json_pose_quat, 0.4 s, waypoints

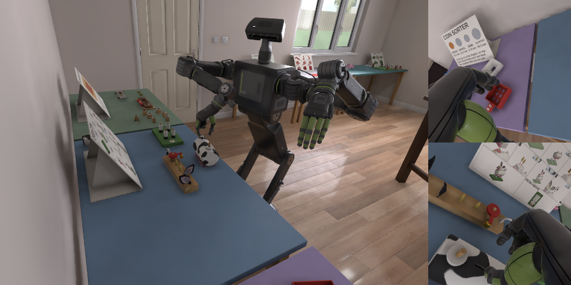R 433 32 152, 0 0 -100, 93 -38 0, 22, tips 15 21 124, 15 73 125, 7 43 74, -10 40 66, -21 39 60. L 443 520 331, 8 3 -100, -94 -34 -9, 96, tips 15 12 123, 21 -106 124, 4 -106 125, -13 -107 122, -28 -104 102. Base. Camera 1120 835 650, -61 -65 -46, -75 66 6
{"right": {"position": [0.433, 0.032, 0.152], "rotation": [0.002, 0.830, 0.558, 0.000], "gripper": 0.022, "thumb": [0.015, 0.021, 0.124], "index": [0.015, 0.073, 0.125], "middle": [0.007, 0.043, 0.074], "ring": [-0.010, 0.040, 0.066], "little": [-0.021, 0.039, 0.060]}, "left": {"position": [0.443, 0.520, 0.331], "rotation": [0.035, -0.819, 0.572, -0.025], "gripper": 0.096, "thumb": [0.015, 0.012, 0.123], "index": [0.021, -0.106, 0.124], "middle": [0.004, -0.106, 0.125], "ring": [-0.013, -0.107, 0.122], "little": [-0.028, -0.104, 0.102]}, "base": [0.000, 0.000, 0.000]}

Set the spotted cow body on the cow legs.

{"right": {"position": [0.427, 0.043, 0.151], "rotation": [0.002, 0.820, 0.572, -0.001], "thumb": [0.015, 0.022, 0.124], "middle": [0.006, 0.043, 0.073], "ring": [-0.010, 0.040, 0.065]}}
